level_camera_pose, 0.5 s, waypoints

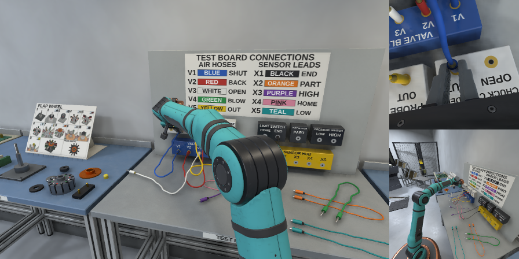R -79 373 1076, 19 65 74, -97 0 25, 13. Base. Camera 563, 0 33 95, 100 1 0
R480593519519565574403500525013 B500500500

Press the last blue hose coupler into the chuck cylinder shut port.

R481593522519564574403500525000
